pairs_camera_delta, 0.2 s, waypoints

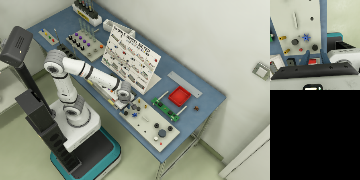R -58 119 1491, 0 56 83, -72 58 -39, 37. Base. Camera 1356, 0 -56 -83

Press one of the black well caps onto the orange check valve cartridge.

position x=+0 y=+8 z=+11 rotation rx=-0.2 ry=+0.4 rz=-0.1 | base forward=+0 left=+0 turn_left=+0.0
